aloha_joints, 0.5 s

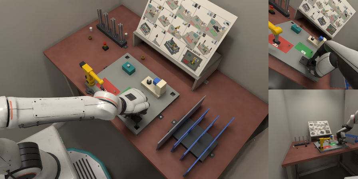R joints 8 -13 134 22 30 -52, 517 4 70, 1 -1 -100, 97 23 1, 14, tips 21 41 176, 22 91 178, 9 61 93, -14 58 83, -30 58 75. Torso joints 425. Base. Camera 295 -378 956, 28 45 -85, 85 -52 0
[0.138, -0.223, 2.338, 0.376, 0.523, -0.902, 0.10, 0.021, 0.041, 0.176, 0.022, 0.091, 0.178, 0.009, 0.061, 0.093, -0.014, 0.058, 0.083, -0.030, 0.058, 0.075, 0.425, 0.000, 0.000, 0.000]

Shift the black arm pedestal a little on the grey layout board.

[-0.071, -0.082, 2.135, 0.066, 0.515, -0.436, 0.00, 0.024, 0.070, 0.166, 0.027, 0.062, 0.168, 0.009, 0.064, 0.089, -0.015, 0.060, 0.080, -0.030, 0.059, 0.073, 0.425, 0.000, 0.000, 0.000]
